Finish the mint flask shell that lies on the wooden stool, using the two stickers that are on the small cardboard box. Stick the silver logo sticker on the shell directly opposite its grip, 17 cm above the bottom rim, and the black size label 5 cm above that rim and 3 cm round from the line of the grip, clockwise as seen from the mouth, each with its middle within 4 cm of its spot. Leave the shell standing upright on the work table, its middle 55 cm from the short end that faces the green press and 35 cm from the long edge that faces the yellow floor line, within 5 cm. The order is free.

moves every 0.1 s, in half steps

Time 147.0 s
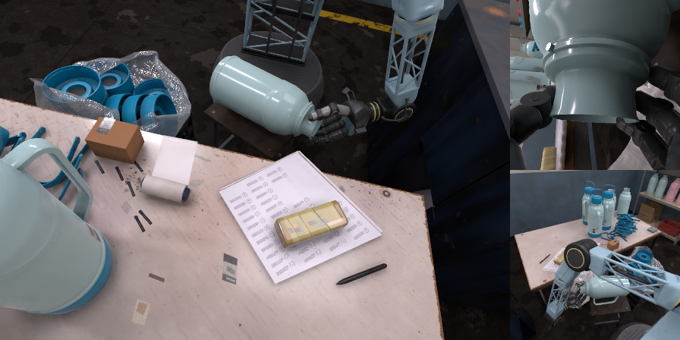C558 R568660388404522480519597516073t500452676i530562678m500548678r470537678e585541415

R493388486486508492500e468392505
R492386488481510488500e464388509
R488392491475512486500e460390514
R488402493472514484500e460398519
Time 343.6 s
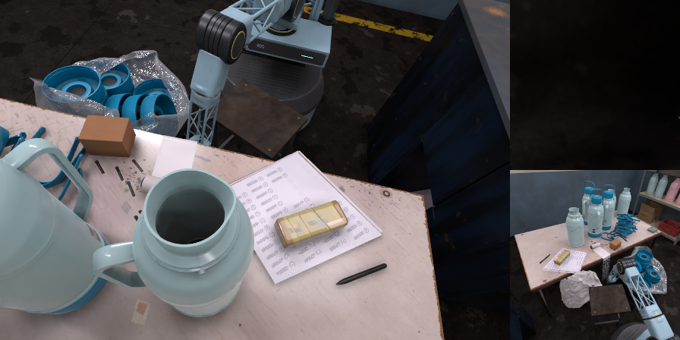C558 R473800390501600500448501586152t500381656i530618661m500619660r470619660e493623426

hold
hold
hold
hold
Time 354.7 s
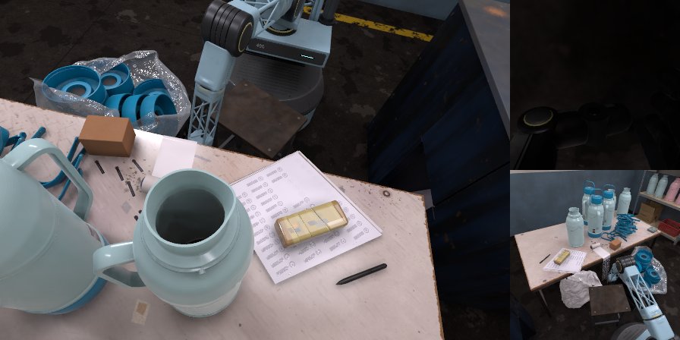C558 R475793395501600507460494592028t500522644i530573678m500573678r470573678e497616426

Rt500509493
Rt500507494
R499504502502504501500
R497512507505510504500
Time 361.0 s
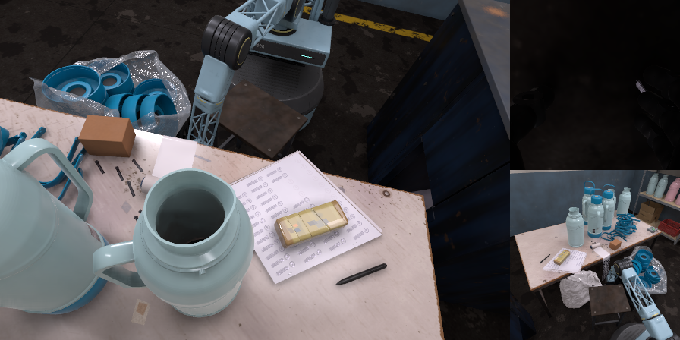C558 R473801386500600500482500598097t500440677i530561678m500561678r470561678e497625424

Rt500484499i500512500m500512500r500512500
Rt500486499i500512500m500512500r500512500
Ri500512500m500512500r500512500
Rt500489500i500512500m500512500r500511500
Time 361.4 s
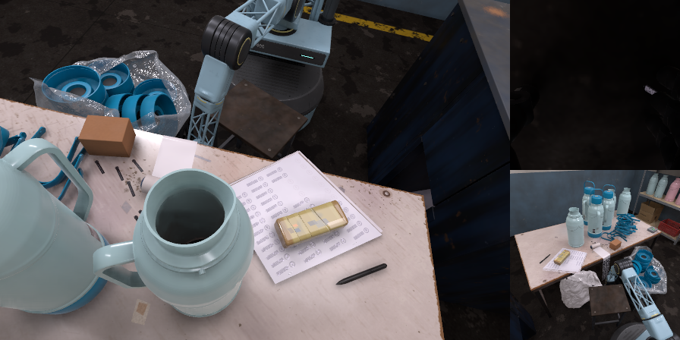C558 R473801386500600500482500598127t500425676i530576679m500575679r470576679e497625424

Rt500488500i500511499m500511499r500511499
Rt500489500i500508499m500508499r500508499
hold
Rt500496500i500502500
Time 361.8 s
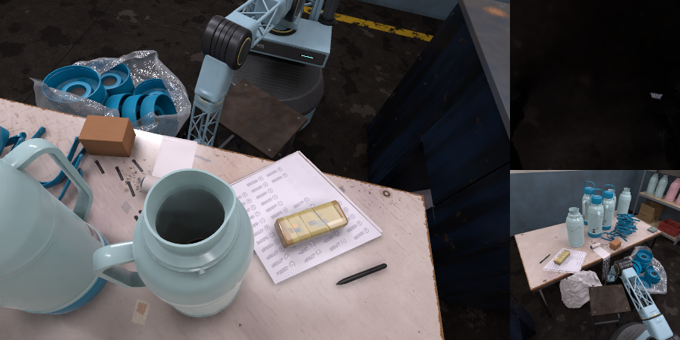C558 R473801386500600500482500598147t500414676i530585678m500585678r470585678e497625424

Rm500501500r500501500
hold
hold
hold
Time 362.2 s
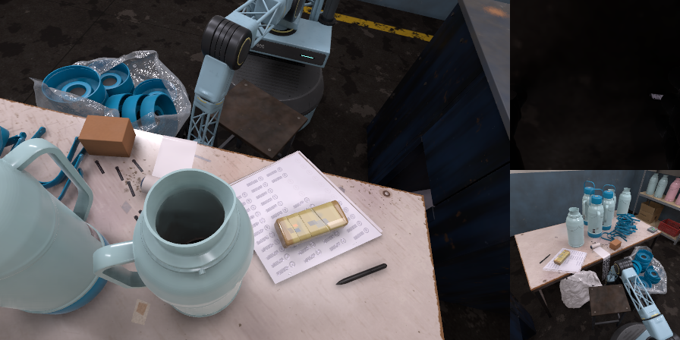C558 R473801386500600500482500598150t500412676i530585678m500586678r470586678e497625424

R500502500t500501500i500499500m500498500r500498500
R500504500t500505500i500495500m500495500r500494500
Rt500508500i500492500m500491500r500491500
Rt500510500i500490500m500490500r500490500
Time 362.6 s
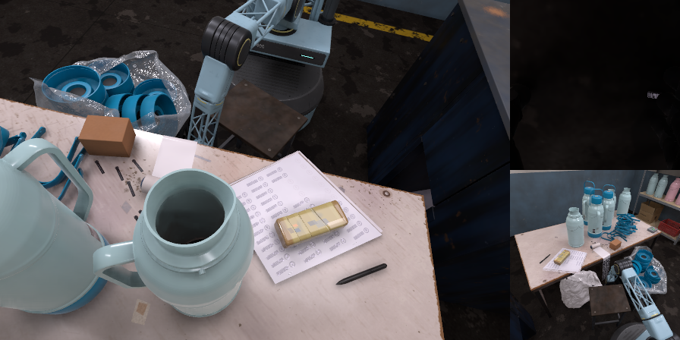C558 R473802386500600500482500598140t500417676i530581678m500580678r470580678e497626423

Rt500509500i500489500m500489500r500490500
Rt500508500i500489500m500489500r500489500
Rt500506499i500489500m500489500r500489500
Rt500506499i500489500m500489500r500488500
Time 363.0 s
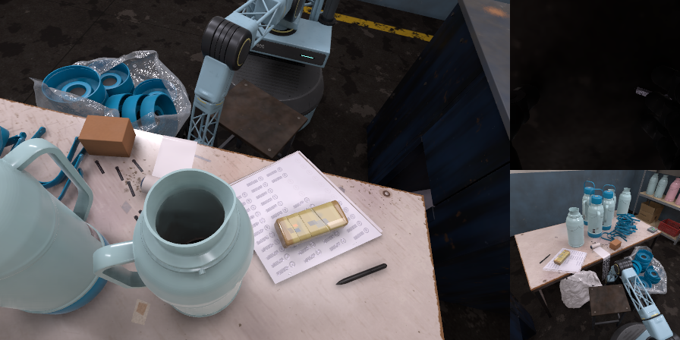C558 R473802386500600500482500598115t500427676i530566678m500565678r470565678e497626423

Rt500507499i500488500m500489500r500489500
Rt500508500i500489500m500489500r500494500
Rt500509500i500495500m500495500r500494500
Rt500510500i500496500m500496500r500495500
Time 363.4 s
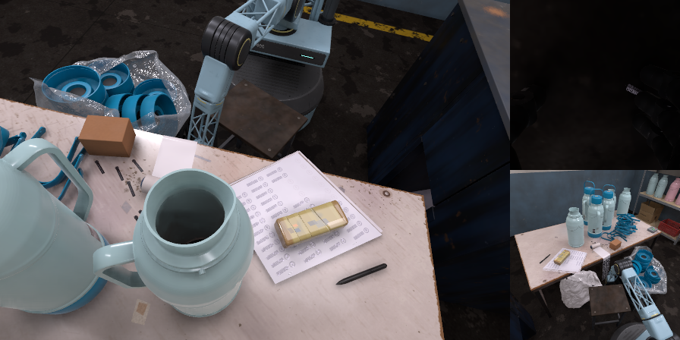C558 R473802386500600500482500598096t500435676i530555678m500555678r470556678e497626423

Rt500510500m500498500
Rt500501500i500497500m500497500r500498500
Rt500507500i500493500m500494500r500494500
Rt500501500i500499500m500499500r500499500
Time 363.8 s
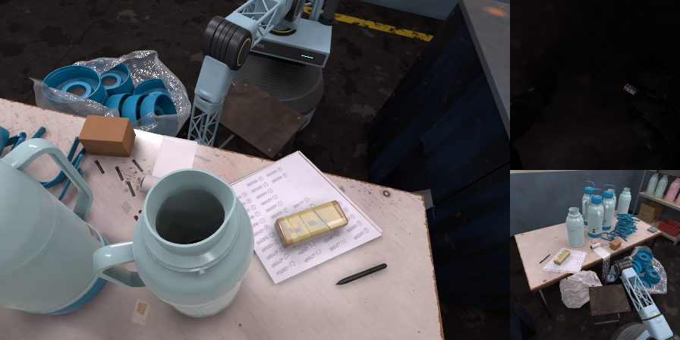C558 R473802386500600500482500598089t500440676i530552678m500552678r470553678e497626423

Rt500504500
Rt500502500
hold
hold
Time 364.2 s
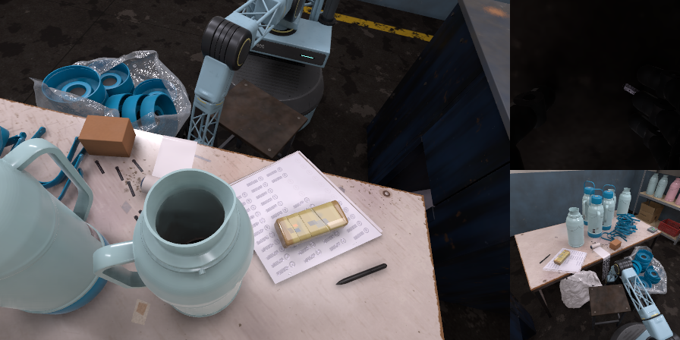C558 R473802386500600500482500598085t500444676i530552678m500552678r470552678e497626423

hold
R504496501
R507492503
R510490502
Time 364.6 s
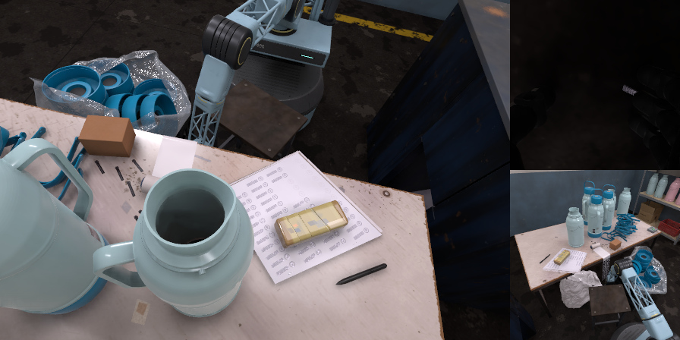C558 R474801387500600500482500598085t500444676i530552678m500552678r470552678e497625423

R510492502
R508492501
R508492501
R506494500
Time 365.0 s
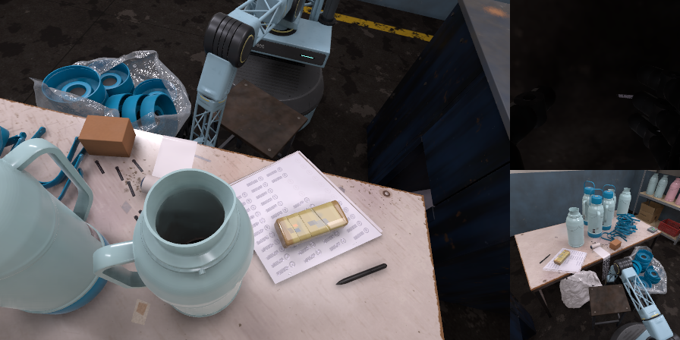C558 R476799387500600500483500598085t500444676i530552678m500552678r470552678e499623423

hold
hold
hold
hold
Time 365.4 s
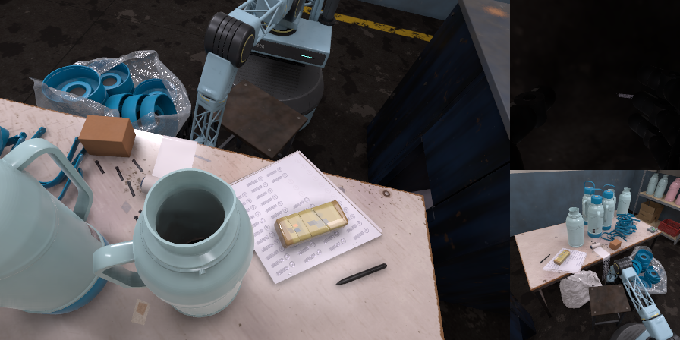C558 R476799387500600500482500598085t500444676i530552678m500552678r470552678e499623423

hold
hold
hold
hold
